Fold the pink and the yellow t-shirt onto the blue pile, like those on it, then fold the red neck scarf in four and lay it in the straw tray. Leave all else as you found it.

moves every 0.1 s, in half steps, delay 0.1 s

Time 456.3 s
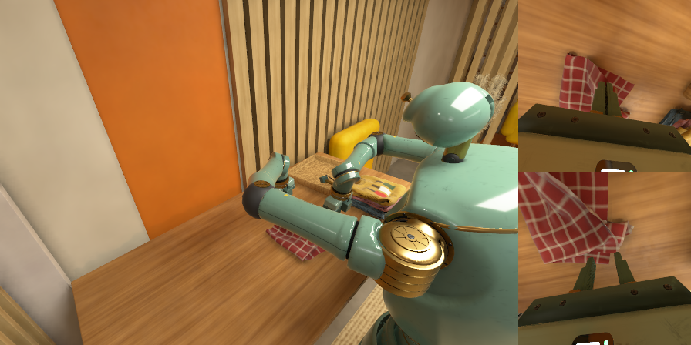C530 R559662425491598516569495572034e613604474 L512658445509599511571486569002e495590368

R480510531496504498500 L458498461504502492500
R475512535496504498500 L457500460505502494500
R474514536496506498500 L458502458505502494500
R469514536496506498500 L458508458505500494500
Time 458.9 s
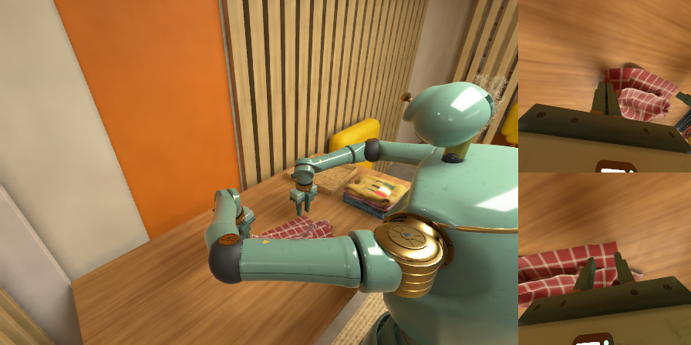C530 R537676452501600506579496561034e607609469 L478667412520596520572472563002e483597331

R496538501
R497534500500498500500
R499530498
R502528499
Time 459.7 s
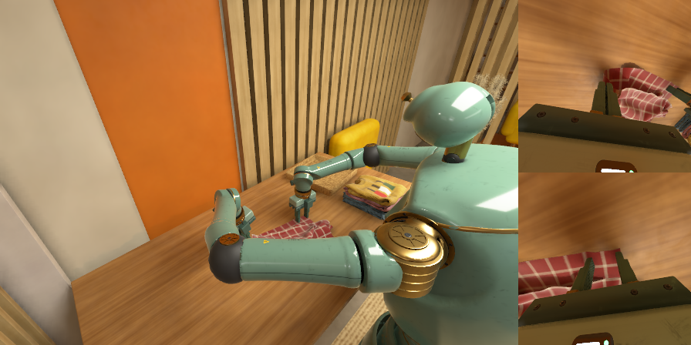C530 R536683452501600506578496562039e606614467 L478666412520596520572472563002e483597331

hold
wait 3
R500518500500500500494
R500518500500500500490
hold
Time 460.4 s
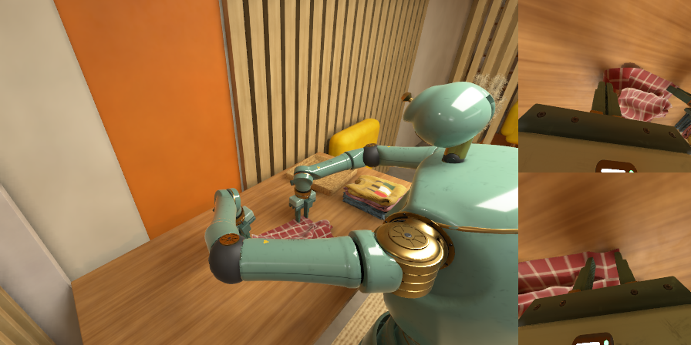C530 R536683452501600506578496562026e606614467 L478667412520596520572472563002e483597331

R499516498500500500490
R499516498500500500490
R499516498
hold
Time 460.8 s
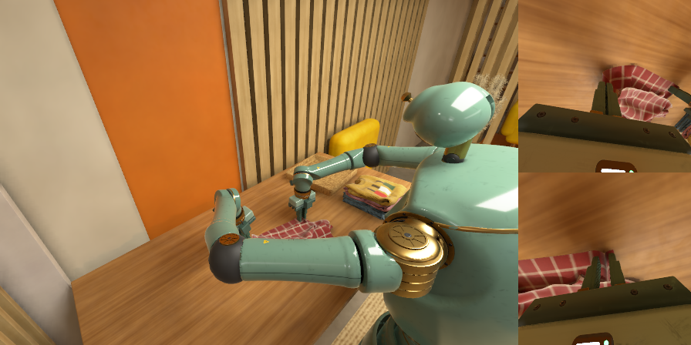C530 R535683452501600506578496562016e606614467 L478667412520596520572472563002e483597331

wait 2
R500516497500500500505
hold
R502516499500500500497
hold
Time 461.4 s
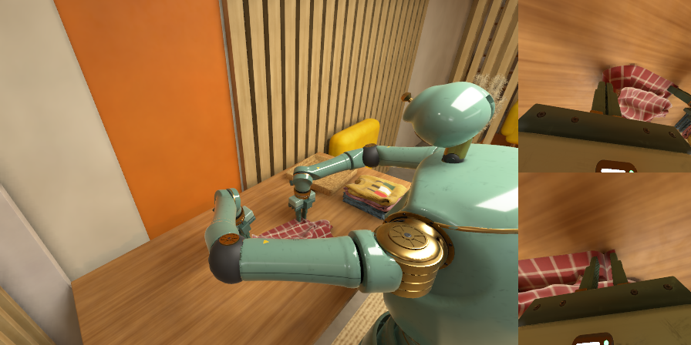C530 R535683452501600506578496562021e606614467 L478667412520596520572472563002e483597331

R502516499499500498494
R499516498
R499516498500500500497
R499518498
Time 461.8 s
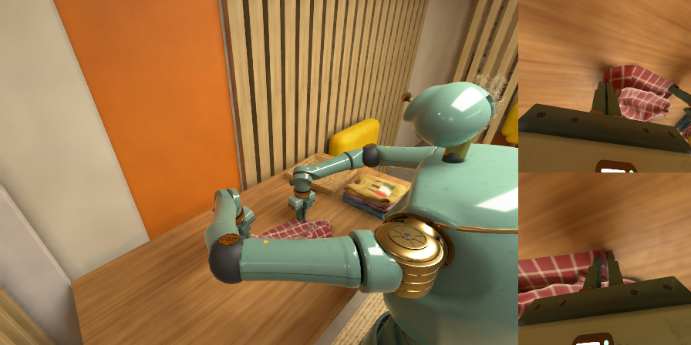C530 R535683452501600506578495562010e605613467 L478667412520596520572472563002e483597331

R499518498500500500497
R499518496
hold
hold
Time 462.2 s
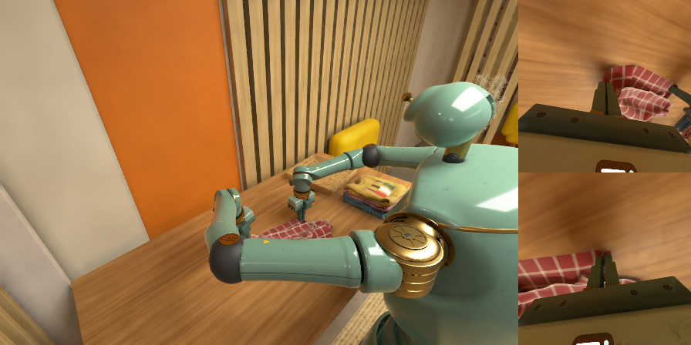C530 R535683452501600506578495562005e605613466 L478667412520596520572472563002e483597331

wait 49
R500516497
hold
hold
R500486500501498502500 L500500497502500503500
R502454503505496504500 L501490492503500508500
R505438504507496507495 L503482490503500510500
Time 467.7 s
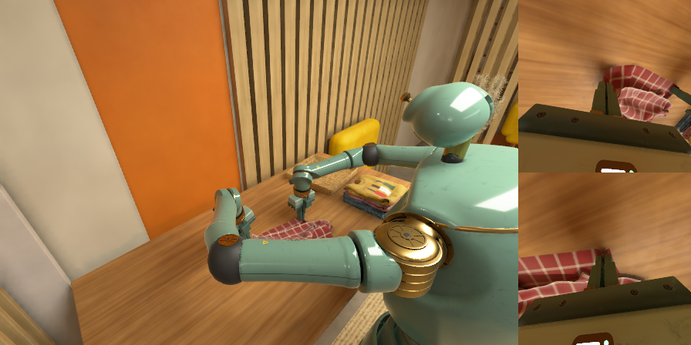C530 R534679452500600507578495563004e605612467 L478665412518596521573472563002e482596331

R510438503507496507500 L504480492503500510500
R508440504506494505500 L504478495503500510500
R505442507506494505500e512466514 L504474492504500509500
R505442507507496507500 L507468493505500511500
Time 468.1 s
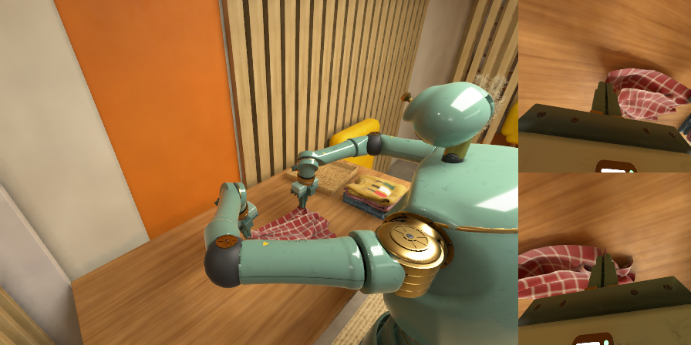C530 R536662453494599513575496566002e609601472 L479657410509597524575477562002e482592325

R506442505510496510500 L510462493506498515500
R508442504512496514500 L508456494507498517500
R510442503512496514500 L509450496509498516500
R510444503511496512500 L507446495509498516500e504468478
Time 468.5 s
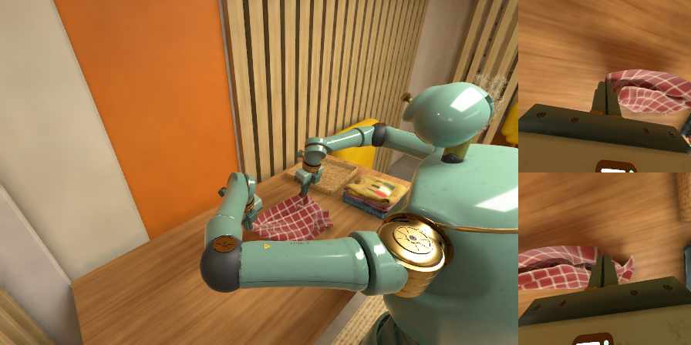C530 R537647455483596521573498568002e614593475 L480645409497595530576483562002e483587320

R508442504511496512500 L505444494507498517500
R507442507511496512500 L507444495506498515500
R507444507509494513500 L508442497506498515500
R505446504510494515500 L506442498507498517500
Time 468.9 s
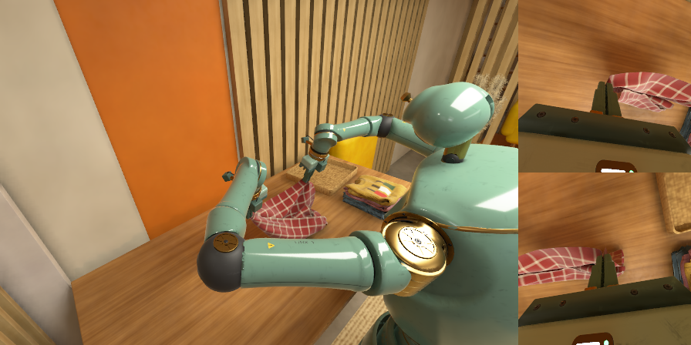C530 R538631456473592528571499570002e619585477 L481629408485592535577489563002e484580316

R503444500512496514500 L503442500509498516500
R500442503513498511500 L500444503510500515500
R497442502513500511500 L497444502512500514500
R495442503514500512500 L495442503513500511500
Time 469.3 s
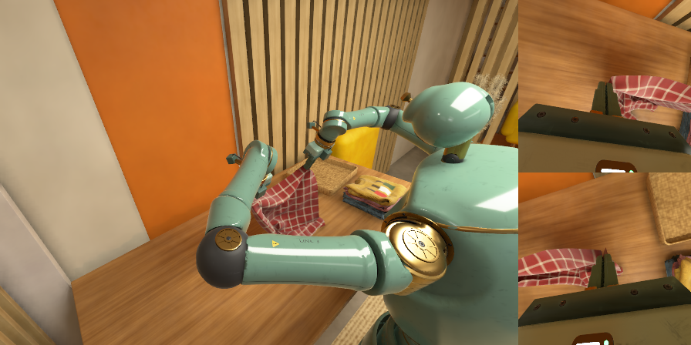C530 R538618457465587535570499572002e621579477 L481616409475588541578493563002e485576315

R495444506514500512500 L495444506513500511500
R493446510514500512500 L493446507514500512500
R491446511514500512500 L491446509514500512500e508476494
R488446511514500512500 L490446510514500512500
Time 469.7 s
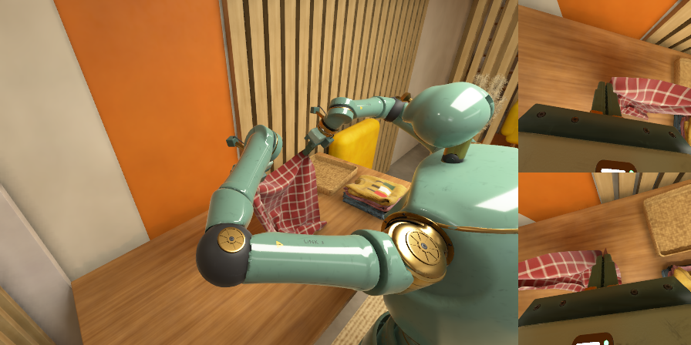C530 R536602460456578545570499572002e623569475 L479599410466579551578494562002e486571312

R489448513514500512500 L490448510514500512500
R489452513514500512500 L486454512514500512500
R489456513513500511500 L486458515514500512500
R489460513511500509500 L489458515513500511500
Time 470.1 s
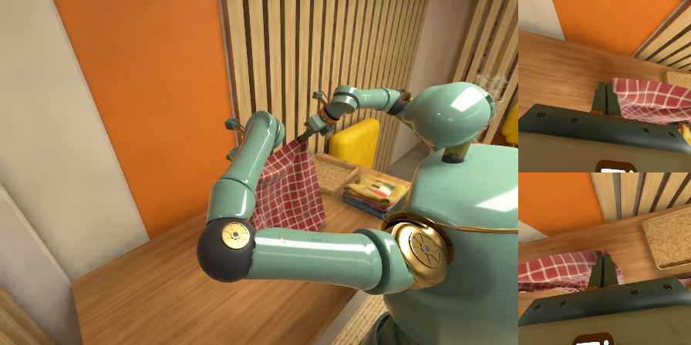C530 R533590463450570551570498571002e624564474 L477587413460571557579495561002e487569312

R488462514510500510500 L489460515509500509500
R487464516509500509500 L487462516507500507500
R485468520509500509500 L486464518509500509500
R483472522509500509500 L481468518509500509500
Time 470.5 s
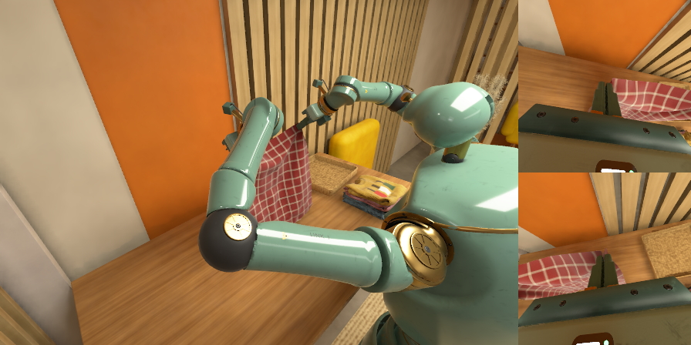C530 R530579466446563556570497571002e624560472 L474576417456565562579496561002e488566314

R480472524510500507500 L479472519510500507500
R479474525510500507500 L481474521510500507500
R479480522507500507500 L481478521507500507500
R488492514 L489490513505500504500
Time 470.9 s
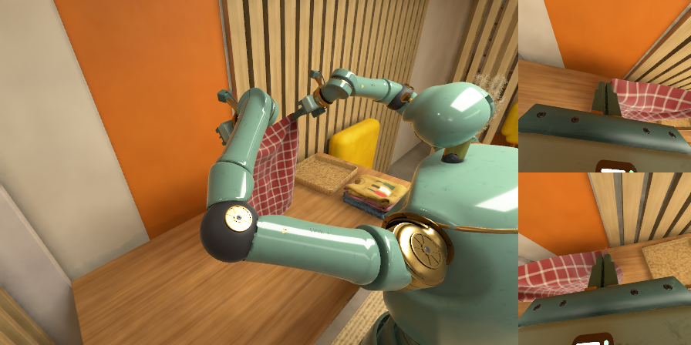C530 R525572472443556560570496571002e623558471 L469568421452558566579496561002e488564317

R496502505502500503500
L500508497501500502500
hold
hold
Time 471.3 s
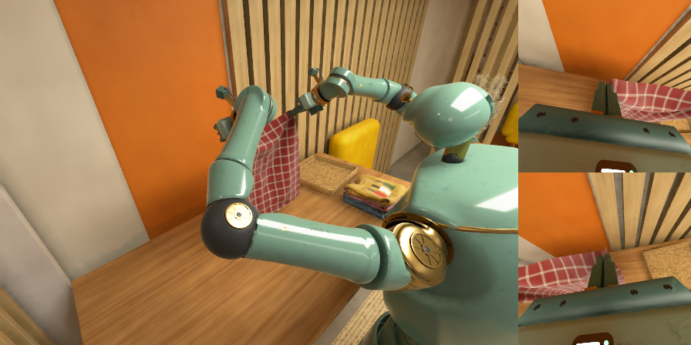C530 R524570473442554561571497571002e622558470 L468566422451556567579496561002e488564318

R502510499
hold
hold
hold
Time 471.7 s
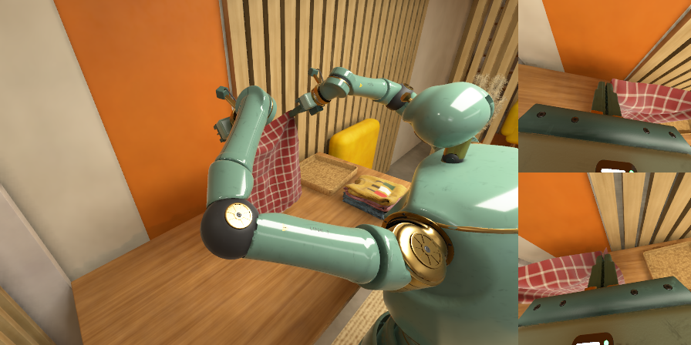C530 R524570473442554561571497571002e622558470 L468566422451556567579496561002e488564318

hold
hold
R484514516501498502500 L485514520502500503500
R467518533504498502500 L467520540503498505500
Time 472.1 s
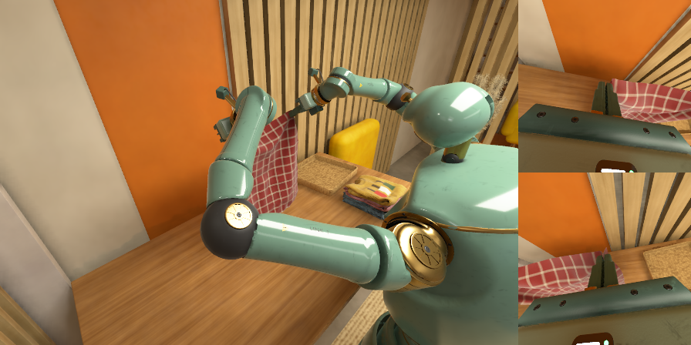C530 R523570474441553561570497571002e622558470 L467566423451555567579496561002e488564318

R463522538505500504500e486508498 L464524545503498505500
R470522531505500504500e493502497 L469520539505500504500
R479520522503498505500e493506500 L476518529505500504500
R484524516503498505500 L483522522506500505500
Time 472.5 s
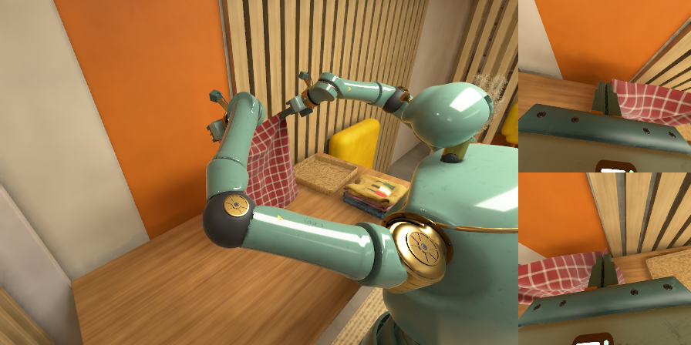C530 R516573481440551562570496571002e619560470 L460569432449552568579497561002e487566325

R489526513505500504500 L489526515506500505500
R495526506505500504500e502504503 L493528507
R502528499501500502500e510498503 L502528499
R510530490496500498500e510498503 L510530490497500500500
